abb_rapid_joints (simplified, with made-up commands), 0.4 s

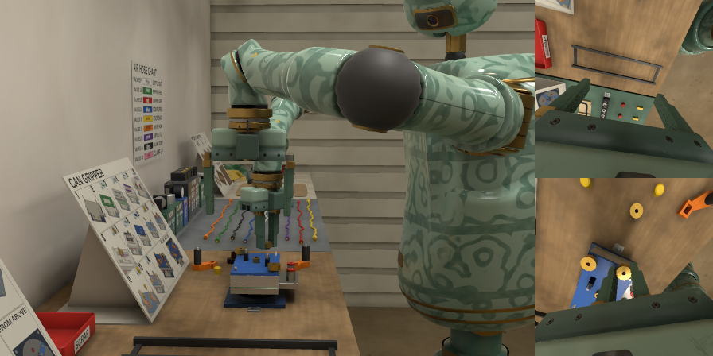R joints 109 25 -117 109 -108 78 -73, 423 -94 97, 1 0 -100, -74 -67 -1, 22. L joints 106 56 -88 116 139 -119 13, 423 254 233, 1 2 -100, -100 -3 -1, 108. Torso joints 352. Base. Camera 324 1140 384, 8 -99 -12, -100 -8 0
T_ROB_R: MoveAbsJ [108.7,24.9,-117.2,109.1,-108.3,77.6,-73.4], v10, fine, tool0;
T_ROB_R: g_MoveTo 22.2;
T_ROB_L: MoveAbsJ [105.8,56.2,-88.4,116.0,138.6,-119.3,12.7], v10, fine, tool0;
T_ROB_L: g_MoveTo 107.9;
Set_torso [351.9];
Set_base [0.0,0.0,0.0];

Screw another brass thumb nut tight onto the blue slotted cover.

T_ROB_R: MoveAbsJ [109.7,11.8,-113.5,95.2,-101.4,80.8,-93.9], v300, fine, tool0;
T_ROB_R: g_MoveTo 0.2;
